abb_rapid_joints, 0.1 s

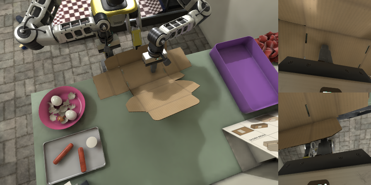R joints 72 41 -88 135 63 -92 88, 320 -108 814, 19 2 -98, 9 -100 0, 0. L joints 68 29 -75 103 62 -94 74, 455 86 816, 19 0 -98, 8 -100 2, 0. Torso joints 330. Base. Camera 793 -127 1498, -32 14 -94, 29 96 4
T_ROB_R: MoveAbsJ [72.2,40.6,-87.8,134.6,62.5,-92.1,87.5], vmax, fine, tool0;
T_ROB_R: g_MoveTo 0.0;
T_ROB_L: MoveAbsJ [68.1,29.2,-75.2,103.4,61.7,-93.8,74.0], vmax, fine, tool0;
T_ROB_L: g_MoveTo 0.0;
Set_torso [329.6];
Set_base [0.0,0.0,0.0];

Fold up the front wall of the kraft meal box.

T_ROB_R: MoveAbsJ [71.9,42.4,-87.4,134.0,63.7,-91.5,86.3], vmax, fine, tool0;
T_ROB_L: MoveAbsJ [67.2,29.2,-76.1,102.9,61.5,-93.5,73.7], vmax, fine, tool0;
Set_base [-0.1,0.0,0.0];
